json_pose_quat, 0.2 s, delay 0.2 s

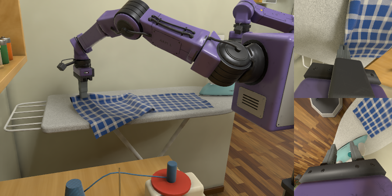R 415 -60 1082, 0 0 -100, 58 82 0, 42. L 528 604 932, 2 2 -100, -96 -27 -3, 2. Camera -472 647 1256, 90 -30 -32, -30 -95 3
{"right": {"position": [0.415, -0.060, 1.082], "rotation": [0.001, 0.302, 0.953, 0.001], "gripper": 0.042}, "left": {"position": [0.528, 0.604, 0.932], "rotation": [0.015, -0.795, 0.606, -0.005], "gripper": 0.002}}

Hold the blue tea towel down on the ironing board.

{"right": {"rotation": [0.000, 0.302, 0.953, 0.001]}, "left": {"position": [0.556, 0.618, 0.929], "rotation": [0.025, -0.731, 0.682, -0.007], "gripper": 0.000}}
